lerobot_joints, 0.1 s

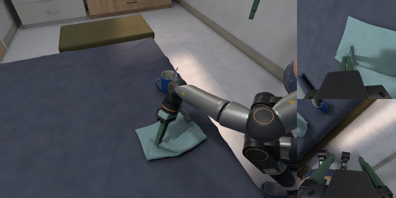R joints 114 39 -83 110 -65 103 -105, 359 -139 348, 1 0 -100, 0 -100 0, 80. L joints 55 43 -67 71 40 -87 15, 529 425 24, 11 46 -88, -19 -86 -47, 2. Torso joints 62. Camera 327 816 657, 38 -63 -68, -88 -48 -4
{"right_j1.pos": 114.3, "right_j2.pos": 38.9, "right_j3.pos": -83.5, "right_j4.pos": 110.1, "right_j5.pos": -64.7, "right_j6.pos": 103.0, "right_j7.pos": -104.7, "right_grip.pos": 100, "left_j1.pos": 55.5, "left_j2.pos": 43.3, "left_j3.pos": -66.6, "left_j4.pos": 71.3, "left_j5.pos": 39.7, "left_j6.pos": -86.9, "left_j7.pos": 15.3, "left_grip.pos": 3, "t1.pos": 62.2}

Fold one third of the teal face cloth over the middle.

{"right_j1.pos": 114.3, "right_j2.pos": 38.9, "right_j3.pos": -83.5, "right_j4.pos": 110.1, "right_j5.pos": -64.7, "right_j6.pos": 103.0, "right_j7.pos": -104.7, "right_grip.pos": 100, "left_j1.pos": 55.3, "left_j2.pos": 41.7, "left_j3.pos": -65.4, "left_j4.pos": 69.7, "left_j5.pos": 37.6, "left_j6.pos": -88.2, "left_j7.pos": 22.9, "left_grip.pos": 0, "t1.pos": 62.2}
